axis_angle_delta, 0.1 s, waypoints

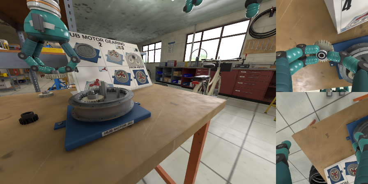R 370 -237 246, 0 0 -100, 0 100 0, 126, tips 0 -75 146, 12 74 147, -12 74 147. L 512 157 106, 0 7 -100, 4 -100 -7, 14, tips 0 17 129, 12 -13 130, -12 -14 131. Base. Camera 190 -20 131, 94 -21 -28, -22 -98 0

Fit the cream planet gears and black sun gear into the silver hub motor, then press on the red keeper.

right position: 0.0 0.0 0.0
left position: -0.8 -2.5 0.1; rotation: 0.00 0.02 1.00 5.0; gripper: 0.0; thumb: 0.0 -0.8 -0.4; index: 0.0 0.7 -0.3; middle: 0.0 0.8 -0.4
base: -0.1 0.0 0.0
